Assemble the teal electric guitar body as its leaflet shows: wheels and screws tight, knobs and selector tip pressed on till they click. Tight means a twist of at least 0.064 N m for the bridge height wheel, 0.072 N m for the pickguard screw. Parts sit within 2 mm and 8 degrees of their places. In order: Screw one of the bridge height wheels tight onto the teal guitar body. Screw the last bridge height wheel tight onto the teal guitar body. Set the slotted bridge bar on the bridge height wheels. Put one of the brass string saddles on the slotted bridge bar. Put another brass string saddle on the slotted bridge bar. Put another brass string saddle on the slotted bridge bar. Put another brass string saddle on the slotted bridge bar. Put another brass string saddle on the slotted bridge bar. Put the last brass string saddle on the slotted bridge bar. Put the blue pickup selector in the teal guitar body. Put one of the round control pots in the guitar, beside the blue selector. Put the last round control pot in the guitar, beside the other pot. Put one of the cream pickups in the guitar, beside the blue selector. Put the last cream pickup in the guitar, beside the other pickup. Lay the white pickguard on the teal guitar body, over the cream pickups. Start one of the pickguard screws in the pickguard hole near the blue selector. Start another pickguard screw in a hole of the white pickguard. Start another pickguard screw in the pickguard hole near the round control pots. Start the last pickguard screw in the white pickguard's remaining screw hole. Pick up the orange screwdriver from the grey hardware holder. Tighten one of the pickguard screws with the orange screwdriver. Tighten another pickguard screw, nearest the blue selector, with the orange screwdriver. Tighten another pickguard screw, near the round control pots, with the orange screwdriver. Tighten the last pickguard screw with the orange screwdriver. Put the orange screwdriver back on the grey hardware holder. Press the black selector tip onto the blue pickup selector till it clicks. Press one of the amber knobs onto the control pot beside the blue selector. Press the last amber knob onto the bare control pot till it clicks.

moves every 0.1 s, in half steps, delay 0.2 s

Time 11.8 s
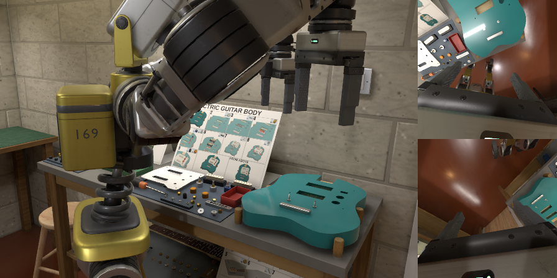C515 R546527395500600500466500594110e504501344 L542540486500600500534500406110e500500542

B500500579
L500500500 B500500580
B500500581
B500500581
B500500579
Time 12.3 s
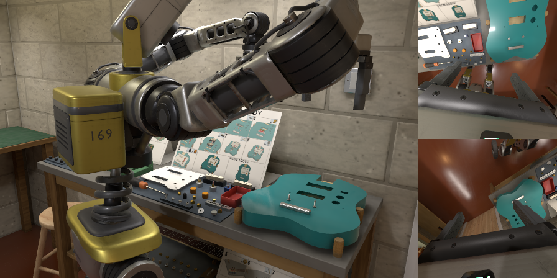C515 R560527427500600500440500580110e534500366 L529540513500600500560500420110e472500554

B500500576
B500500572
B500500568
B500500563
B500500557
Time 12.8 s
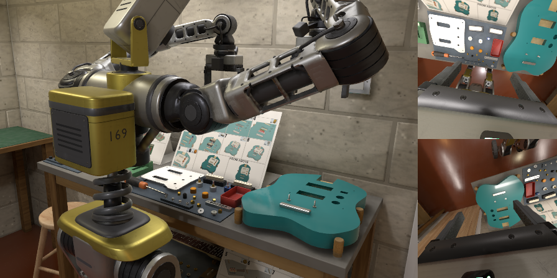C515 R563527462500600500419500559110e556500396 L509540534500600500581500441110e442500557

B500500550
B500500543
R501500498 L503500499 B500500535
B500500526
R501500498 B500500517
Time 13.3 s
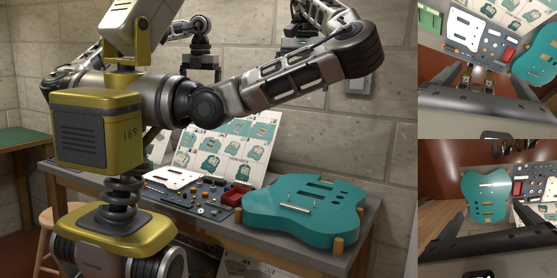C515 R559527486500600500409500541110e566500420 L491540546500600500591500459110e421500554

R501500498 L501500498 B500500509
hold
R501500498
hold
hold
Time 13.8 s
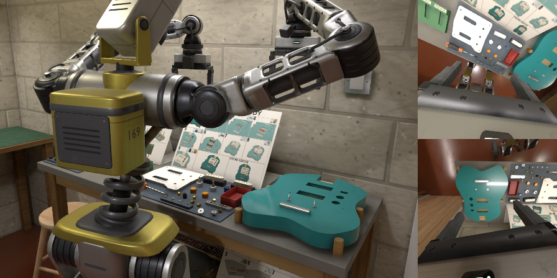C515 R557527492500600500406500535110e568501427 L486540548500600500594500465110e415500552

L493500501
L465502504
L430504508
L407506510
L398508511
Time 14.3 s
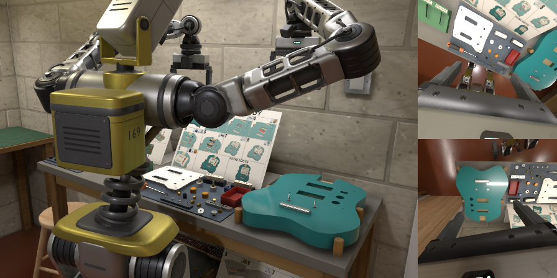C515 R557527492500600500406500535110e568501426 L483540548500600500594500465110e412500553

L396508512
L396508512e398516493
L396508512e399516485
L394508511e400522478
L394506511e403524471
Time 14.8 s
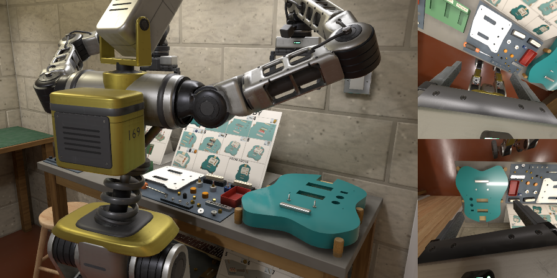C515 R557527492500600500406500535110e568501426 L456542551501600500594499465110e385505555

L396506512
L396506512
L396508512
L396508512
L396508512
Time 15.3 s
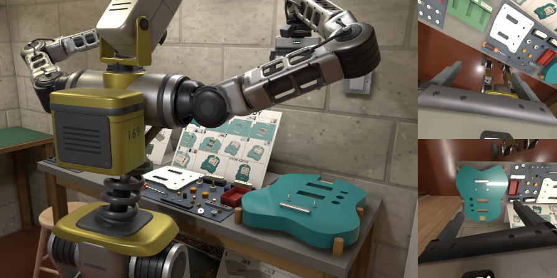C515 R557527492500600500406500535110e568501427 L427544555501600500594499465110e359512546

L396508512
L398506511
L416506510
L435504508e471508454
L448502507e478500461
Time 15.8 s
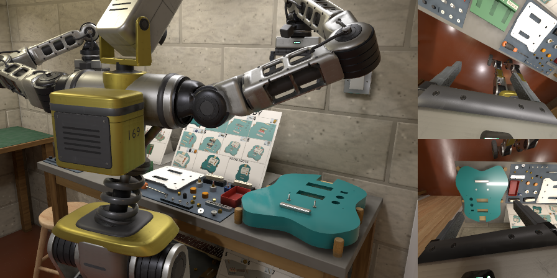C515 R557527492500600500406500535110e568501427 L398546558501600500593499465110e339522530

L470502504
hold
hold
hold
hold
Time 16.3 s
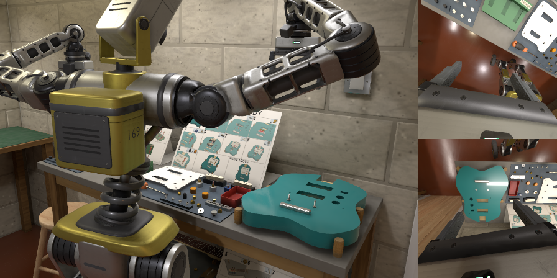C515 R557527492500600500406500535110e568501426 L387547559500600500594500465110e334524522

hold
hold
R503502499500502500500
R503508497501504503500
R506514496501508503500
R509520495501510503500e503516488
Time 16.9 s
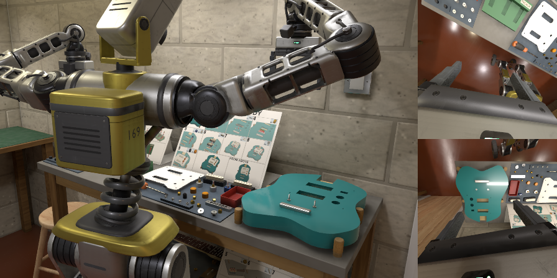C515 R557527492500600500407500536110e568501426 L387547559500600500594500465110e334524522

R511524494502512505500e502518486
R511530494501514507500e507528485
R511538496501516507500e508534488
R507544499503516508500e509542489
R502548501502516510500e509544489
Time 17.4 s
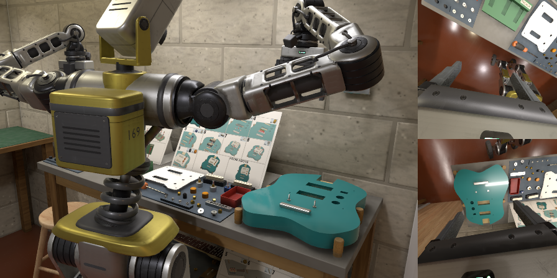C515 R560534490495600502412495547110e569507424 L387547559500600500594500465110e334524522

R498552504501516512500e511548496
R491558509501516512500e511552501
R484560515500514513500e512556508
R476560520500512513500e514556513
R466560526499508513500e512558521
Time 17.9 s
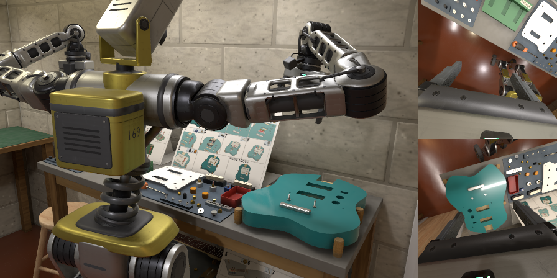C515 R559548491485599505421485559110e572519422 L387547559500600500594500465110e334524522

R457558531499506511500e514558533
R447558535499502511500e511550538
R439552538500498509500e509546544
R432544537499496506500e507542552
R427540535498494504500e505534562
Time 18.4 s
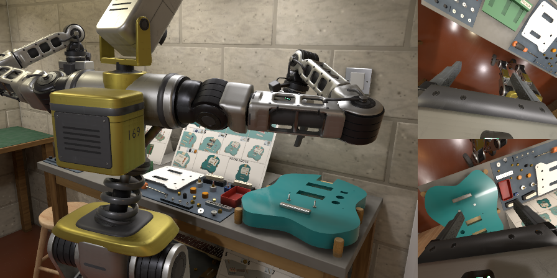C515 R548564500475597506426477564110e575535429 L387547559500600500594500465110e334524522

R423536533499492502500e502524567
R422532530498490499500e502518569
R425526525499488497500e499508570
R427522520500488496500e494502570
R431522512502488492500e494492566
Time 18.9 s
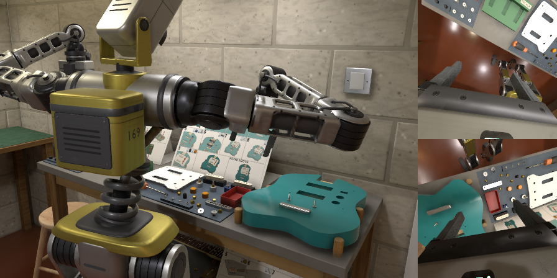C515 R527575509473596502422477558110e576544446 L387547559500600500594500465110e334524522

R438520507501486489500e493486563
R446518502501486489500e490482559
R452516498501488487500e490478555
R462516496501490487500e488474550
R469516495501490487500e486476546
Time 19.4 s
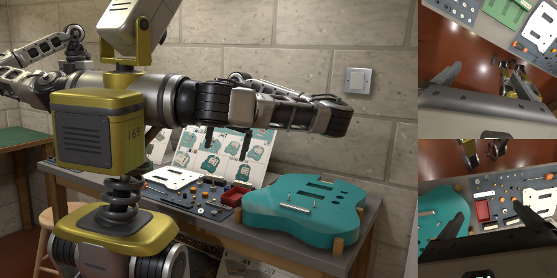C515 R510580511482598499414485548110e574541465 L387547559500600500594500465110e334524522

R477514494501490487500e486478540
R482512492501492487500e489472534
R488510492502494490500e491472524
R492508494502496492500e491482520
R495506496502496492500e492486518
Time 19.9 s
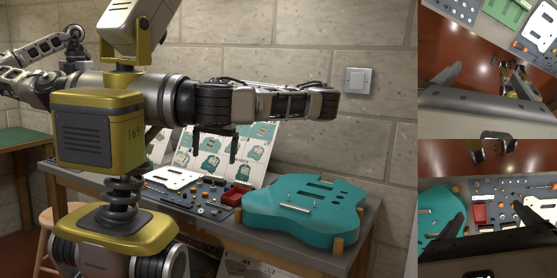C515 R503584510495600499409496540110e571534477 L387547559500600500594500465110e334524522

R497506497 L500500500
R499504497499498497500
hold
R500500500500500500500
hold
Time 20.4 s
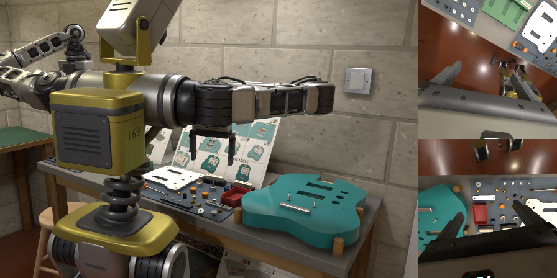C515 R502586509500600500407500538110e569531481 L387547559500600500594500465110e334524522

hold
R505520485500498500472
R508544473500496500460
R509556476500496500460
R509558484500496500460e506526483
R508564486500494500460e506526483
R506568481500496500487e506528483
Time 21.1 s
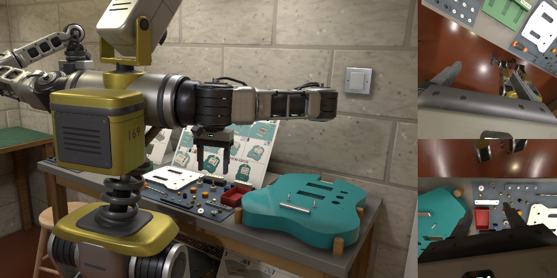C515 R504593505500600500407500536069e570536478 L387547559500600500594500465110e334524522

R505568469e503536479
R501560463e504536477
R500536476e502520486
R500512491
hold
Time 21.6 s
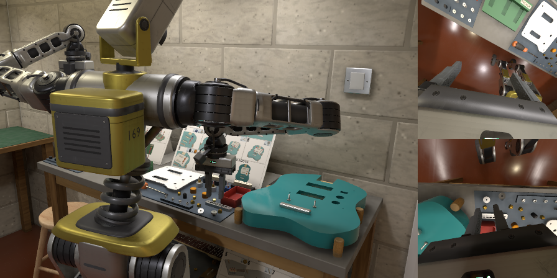C515 R505611498500600499406500534027e571544473 L387547559500600500594500465110e334524522

hold
hold
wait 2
R499522502
R497542501
R497544501
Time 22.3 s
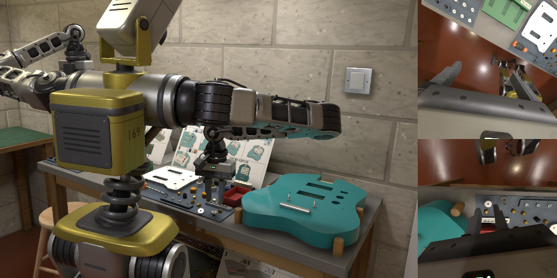C515 R505613497500600500406500534027e572545472 L387547559500600500594500465110e334524522

R499534502
R500520500
hold
hold
R500500500500498500473
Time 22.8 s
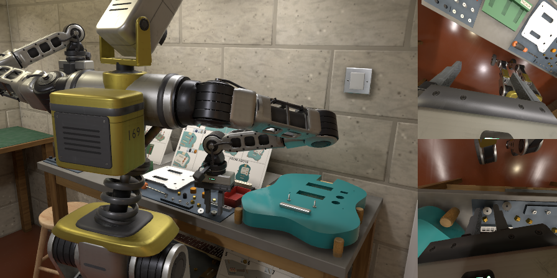C515 R504622497500600500406500533027e570550473 L387547559500600500594500465110e334524522

hold
hold
hold
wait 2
R500474500
R501444503
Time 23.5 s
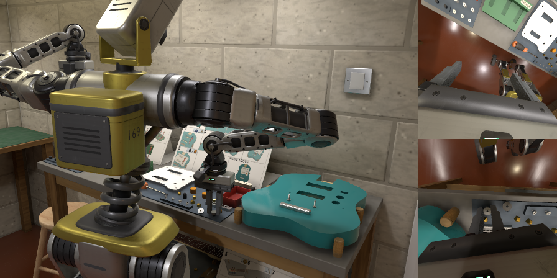C515 R504622497500600500405500533017e570550473 L387547559500600500594500465110e334524522

R507424519
R516418532
R546434523500498500500
R574458505500494500500
R589480488500492500500
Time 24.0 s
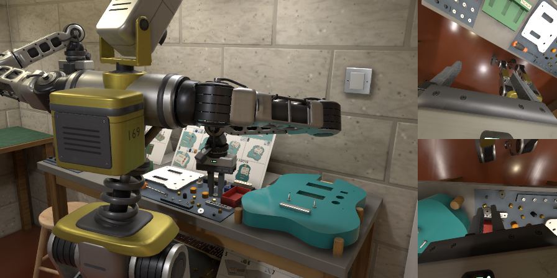C515 R506607501500600500405500533017e572542473 L387547559500600500594500465110e334524522

R591494480501492498500
R593498490501494498500
R596500502500494500500
R596500506498492499500
R596500506499492497500
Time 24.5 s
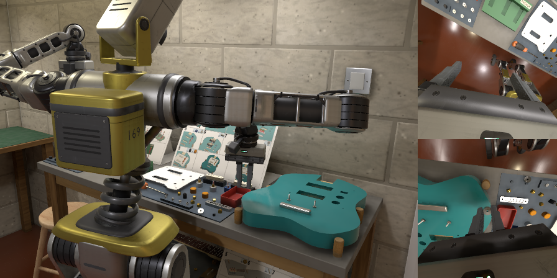C515 R529601499500600501404500527017e577535446 L387547559500600500594500465110e334524522

R596498506501492498500
R592500507500492500500
R570512506500494500500
R547524504501496498500
R522518501
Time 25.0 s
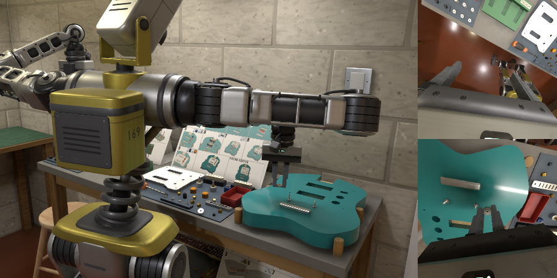C515 R555601500500600500402500520017e576533432 L387547559500600500594500465110e334524522

R506506501
hold
hold
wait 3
R497504492
R494508484
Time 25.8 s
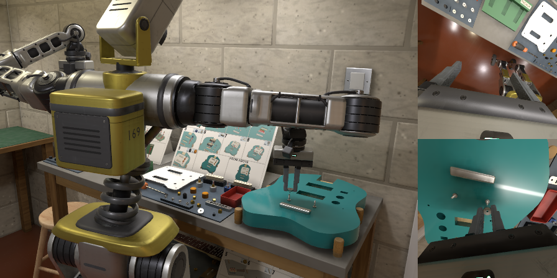C515 R562604501500600500402500518017e576533432 L387547559500600500594500465110e334524522

R495510487
R498508495
R500508500
R499508502
hold
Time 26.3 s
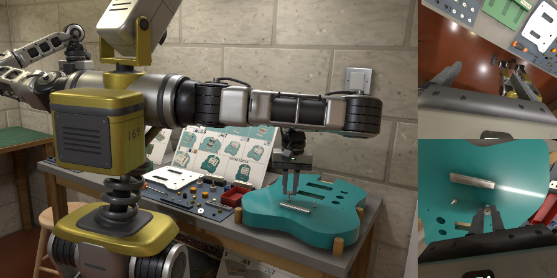C515 R561606499500600500402500518017e575534430 L387547559500600500594500465110e334524522

hold
hold
R500508500
R500516500
R500516500
R500510500499506502500
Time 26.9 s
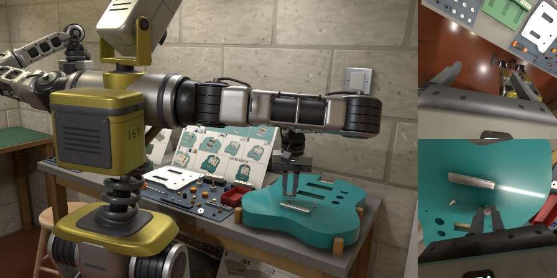C515 R561608499500600500402500518017e575534431 L387547559500600500594500465110e334524522

R500506500500544500500
R500502500500586500500
R500502500500606500500
R500502500500610500500
R500502500500610500500
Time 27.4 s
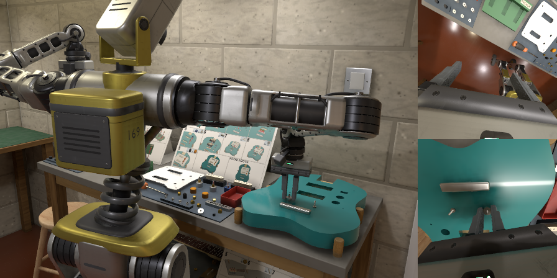C515 R561610499500600500413500549017e576534431 L387547559500600500594500465110e334524522

R500502500500610500500
R500502500500610500500
R500502500500608500500e503496503
R500502500500608500500
R500502500500608500500
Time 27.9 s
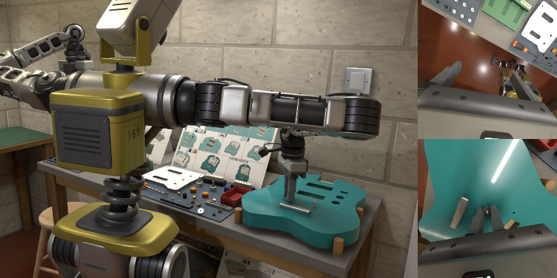C515 R561610499500600500497500600017e576535431 L387547559500600500594500465110e334524522

R500502500500610500500
R500502500500610500500
R500502500500608500500
R500502500500608500500
R500502500500610500500
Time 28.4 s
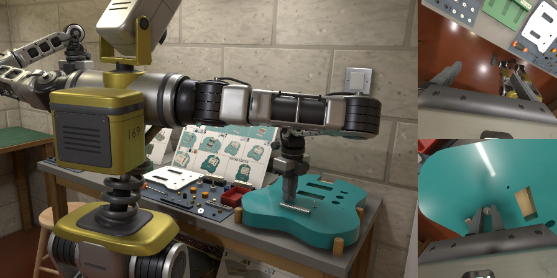C515 R561610499500600500584500554017e576534432 L387547559500600500594500465110e334524522

R500502500500610500500
R500502500500608500500
R500502500500608500500
R500502500500608500500
R500502500500608500500
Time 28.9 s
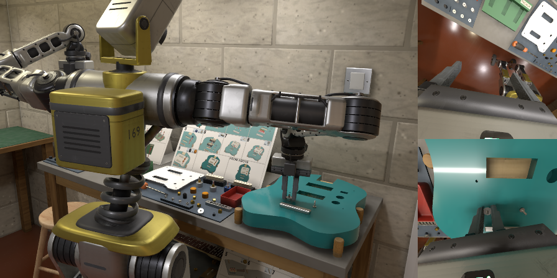C515 R561610499500600500590500456017e576535431 L387547559500600500594500465110e334524522

R500502500500610500500e503496503
R500502500500610500500
R500502500500608500500
R500502500500608500500
R500502500500610500500
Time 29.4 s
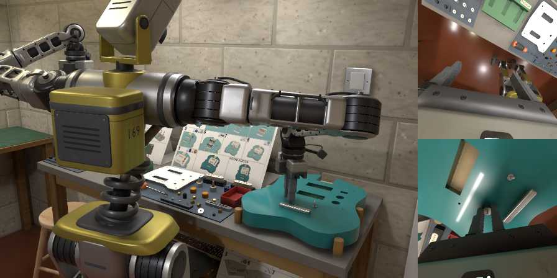C515 R561610499500600500508500400017e576534431 L387547559500600500594500465110e334524522

R500502500500602500500
R500502500500562500500
R500502500500522500500
hold
hold
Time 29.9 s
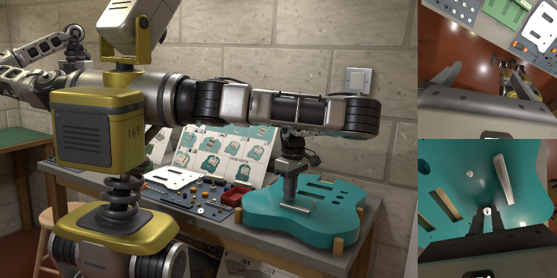C515 R561610499500600500428500430017e576535431 L387547559500600500594500465110e334524522

R500502500500498500514
R500502500500498500509
hold
hold
R500500500500492500500
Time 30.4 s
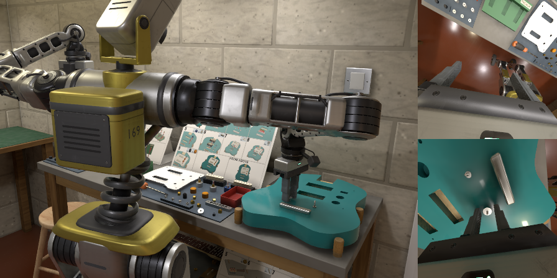C515 R561611499500600500427500432026e576535431 L387547559500600500594500465110e334524522

R499500502500454500500
R499498502500414500500
R500498500500396500500
R500498500500392500500
R500500500500390500500
